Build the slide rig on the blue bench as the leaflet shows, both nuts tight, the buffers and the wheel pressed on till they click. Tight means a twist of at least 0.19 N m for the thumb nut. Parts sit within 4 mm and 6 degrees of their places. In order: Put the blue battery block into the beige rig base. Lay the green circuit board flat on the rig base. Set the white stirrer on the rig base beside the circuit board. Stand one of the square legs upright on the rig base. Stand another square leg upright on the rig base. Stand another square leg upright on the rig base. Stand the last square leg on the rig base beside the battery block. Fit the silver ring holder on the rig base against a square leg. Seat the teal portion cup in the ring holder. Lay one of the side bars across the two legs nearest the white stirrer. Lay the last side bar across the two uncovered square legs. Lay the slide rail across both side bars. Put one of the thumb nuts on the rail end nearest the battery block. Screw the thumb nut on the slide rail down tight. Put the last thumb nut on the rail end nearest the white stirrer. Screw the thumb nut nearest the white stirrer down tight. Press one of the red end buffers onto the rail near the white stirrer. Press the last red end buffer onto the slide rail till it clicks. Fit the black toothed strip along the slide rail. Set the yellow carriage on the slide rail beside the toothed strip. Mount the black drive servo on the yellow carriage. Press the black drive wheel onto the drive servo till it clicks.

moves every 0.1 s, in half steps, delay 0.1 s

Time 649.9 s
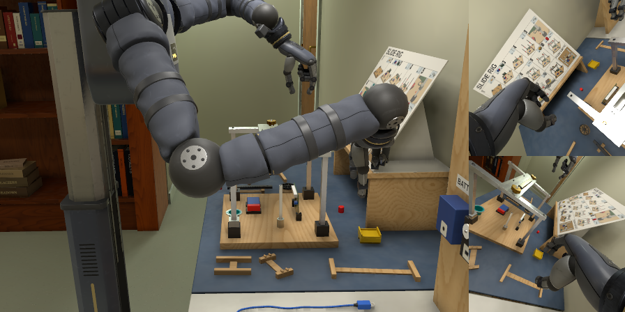C518 R559580461503599514516486598056t515511625i524582626m507582625r490540566l479539559e483556420 L546552567500600507404498529019t515477625i515430625m506456574r490460566l478461560e501489646

L534516471503460514500e563484435
L535514464504454513500e565484421
L535514458504450510500e564482414
L532512453506450506500e558484406
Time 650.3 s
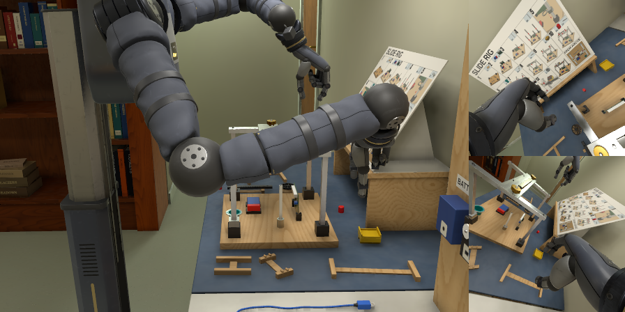C518 R559580461503599514516486598056t515511625i524582626m507582625r490540566l479539559e483556420 L553556560487599506401487498019t515477625i515430625m506456574r490460566l478461560e515486630

L528508449507448501500e554486399
L522504446508448497500e545488396
L516502446510452493500e537488396
L509502448508456491500e528492399
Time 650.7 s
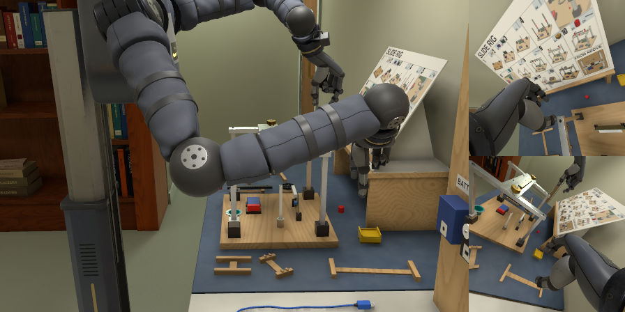C518 R559580461503599514516486598056t515511625i524582626m507582625r490540566l479539559e483557420 L559557548484599506409488459019t515477625i515430625m506456574r490460566l478461560e525483608

L505498449507460490500e520494408
L502496455508466489500e513496418
L498496462507472490500e507498429
L497496469506478491500e505498446
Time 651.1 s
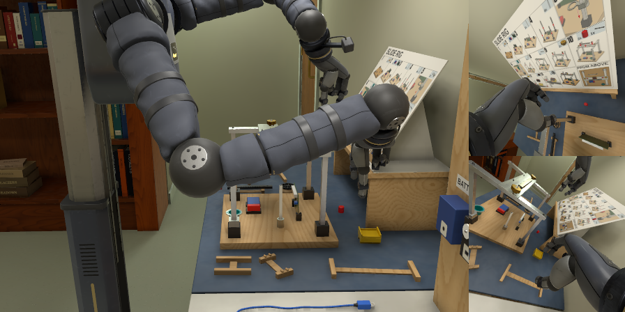C518 R559580461503599514516486598056t515511625i524582626m507582625r490540566l479539559e483557420 L560557538490599508424498435019t515477625i515430625m506456574r490460566l478461560e528482590

L497498480504484493500e502500463
L498498490501492496500
hold
L500498500
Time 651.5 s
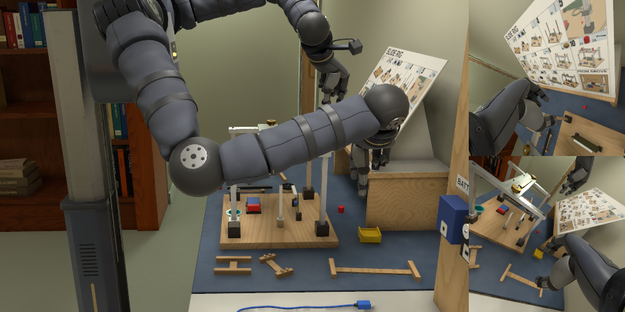C518 R559580461503599514516486598056t515511625i524582626m507582625r490540566l479539559e483556420 L560556534493599510431502427019t515477625i515430625m506456574r490460566l478461560e528482585

hold
hold
L499510499
L499522499
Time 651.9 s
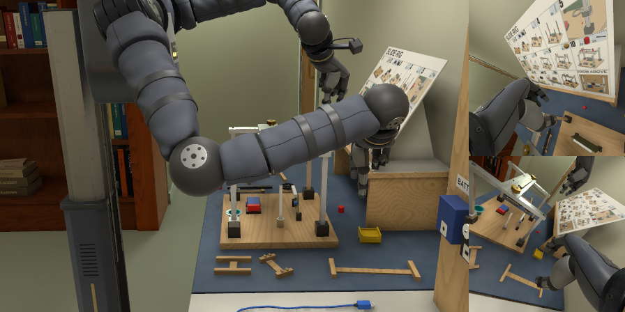C518 R559580461503599514516486598056t515511625i524582626m507582625r490540566l479539559e483556420 L560557534493599509431502428019t515477625i515430625m506456574r490460566l478461560e529482585

L497536500
L499544501
L500548500
L501548499
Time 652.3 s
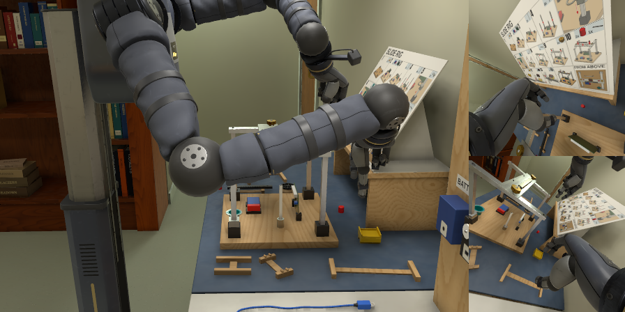C518 R559580461503599514516486598056t515511625i524582626m507582625r490540566l479539559e483556420 L560565534493599510431502428019t515477625i515430625m506456574r490460566l478461560e530488583

L501550501e503526491
L503550503e503524491
L503548503e503528491
L500548503e503532494
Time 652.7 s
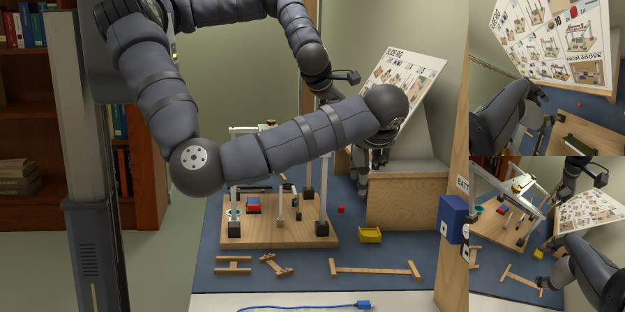C518 R559580461503599514516486598056t515511625i524582626m507582625r490540566l479539559e483556420 L560576534493599510431502428019t515477625i515430625m506456574r490460566l478461560e530494581

L496550501e501530493
L496546499e501530490
L499548499e500542497
L500548500499500499500e499550504
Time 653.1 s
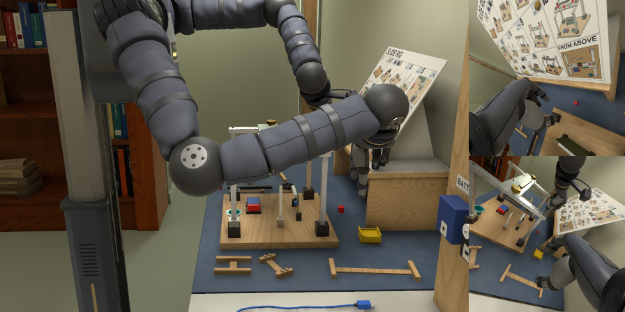C518 R559580461503599514516486598056t515511625i524582626m507582625r490540566l479539559e483556420 L560586534493599510431502428019t515477625i515430625m506456574r490460566l478461560e531502580

L500550503
L500550506
L500550506499500499500e496544504
L500546506e495550511
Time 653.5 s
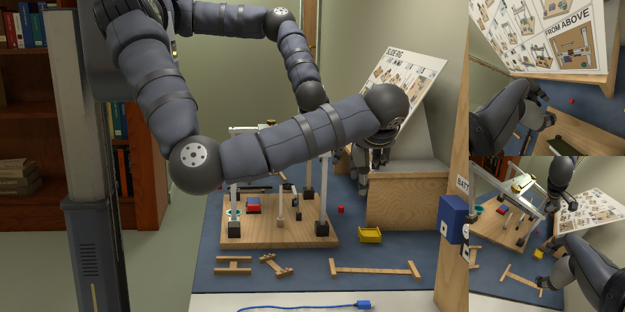C518 R559580461503599514516486598056t515511625i524582626m507582625r490540566l479539559e483556420 L560598535493599509431502428019t515477625i515430625m506456574r490460566l478461560e530512580

L499540504497500500500
L499534501
L500526500
L499516499
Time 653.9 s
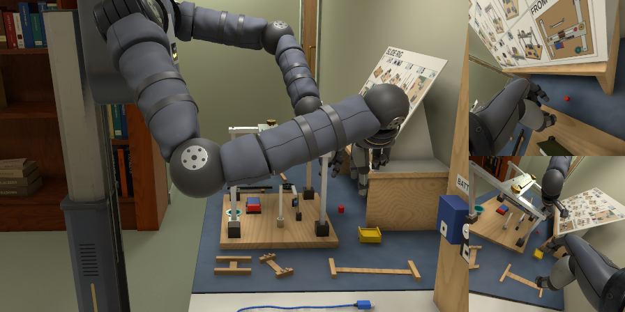C518 R559580461503599514516486598056t515511625i524582626m507582625r490540566l479539559e483557420 L560606535494599508431501428019t515477625i515430625m506456574r490460566l478461560e529519581

hold
L500502500
hold
hold
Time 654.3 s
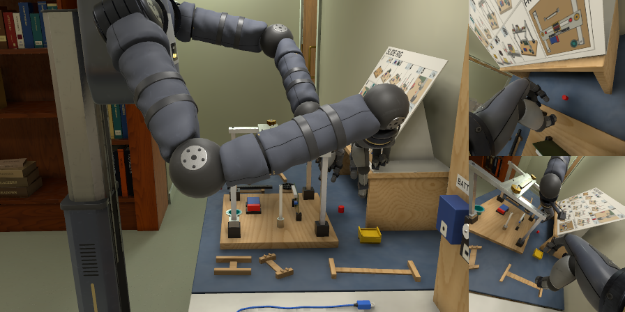C518 R559580461503599514516486598056t515511625i524582626m507582625r490540566l479539559e483557420 L560608535494600508431501428019t515477625i515430625m506456574r490460566l478461560e529519580

L499506501
L499512501e496518504
L500520500e493528504
L503526500e492530500
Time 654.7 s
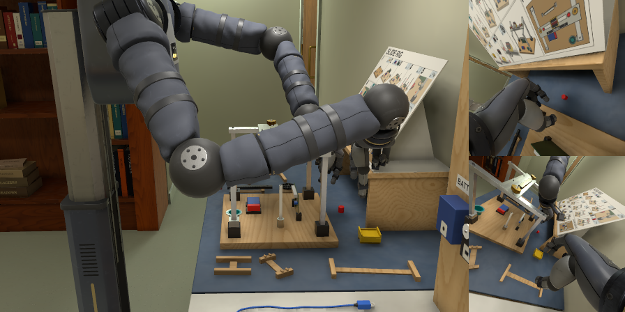C518 R559580461503599514516486598056t515511625i524582626m507582625r490540566l479539559e483557420 L560610535494600508431501428019t515477625i515430625m506456574r490460566l478461560e528523581

L504528501
L504528504499502499500
L503526506
L502524507500502500500
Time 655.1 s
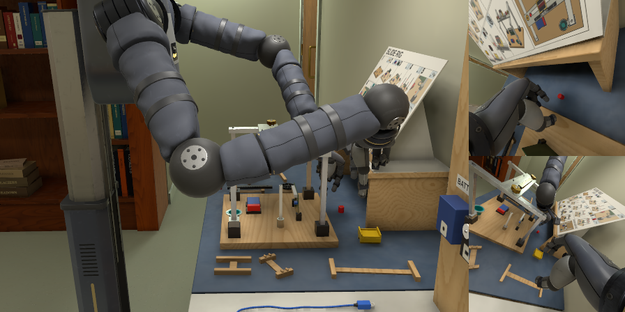C518 R559580461503599514516486598056t515511625i524582626m507582625r490540566l479539559e483557420 L561616536494600507430501428019t515477625i515430625m506456574r490460566l478461560e526527581

L502520507500502500500
L503518506500502500500
L501514504
L501510501500502500500
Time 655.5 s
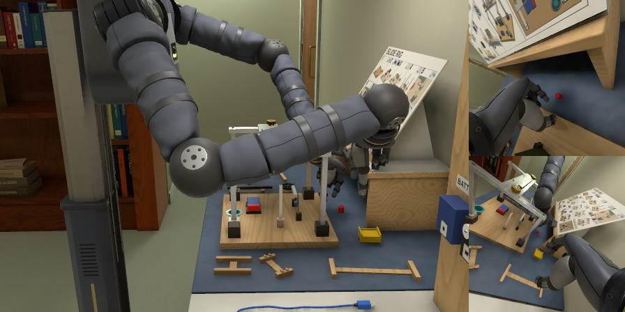C518 R559580461503599514516486598056t515511625i524582626m507582625r490540566l479539559e483557420 L561620537494600507429501429019t515477625i515430625m506456574r490460566l478461560e526530581

hold
hold
hold
L503502503
L506504506499502499500
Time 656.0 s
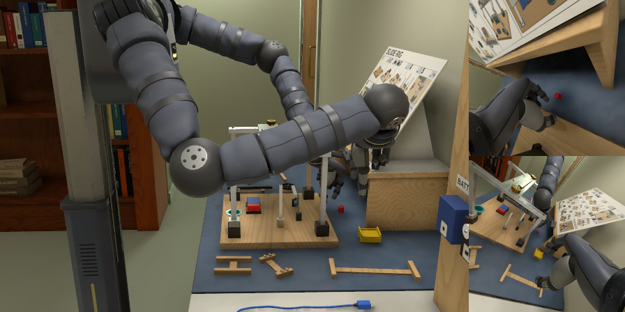C518 R559580461503599514516486598056t515511625i524582626m507582625r490540566l479539559e483557420 L562621537494600508429501430019t515477625i515430625m506456574r490460566l478461560e525530580

L507508510499506499500
L509510511500506500500
L513510513501506499500e495512511
L513508513501506499500e493516513
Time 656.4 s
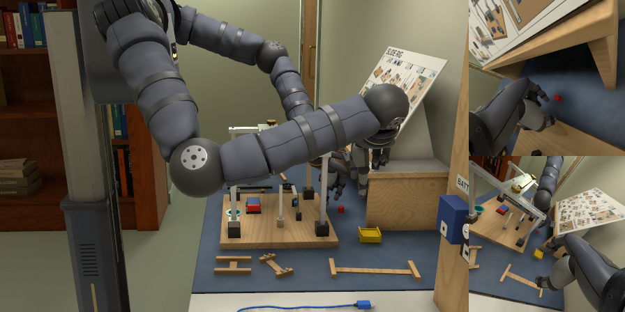C518 R559580461503599514516486598056t515511625i524582626m507582625r490540566l479539559e483556420 L564623539495600508426502433019t515477625i515430625m506456574r490460566l478461560e525531582

L510508510500504500500e493514513
L510508507500504500500e496512510
L507508507501504499500e497510506
L504504504
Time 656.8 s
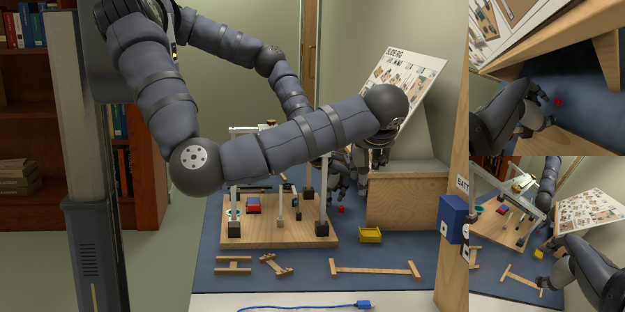C518 R559580461503599514516486598056t515511625i524582626m507582625r490540566l479539559e483557420 L566625541496600509424502435019t515477625i515430625m506456574r490460566l478461560e524534584

hold
L501500501
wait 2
L500502500500502500500
L500502500501506501500
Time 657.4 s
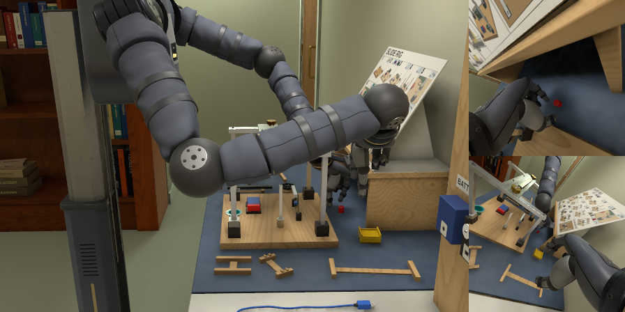C518 R559580461503599514516486598056t515511625i524582626m507582625r490540566l479539559e483557420 L566625542496600509424502435019t515477625i515430625m506456574r490460566l478461560e524534584

L501504501504508501500
L504504501506508503500
L504506501506510503500
L504506501506510503500
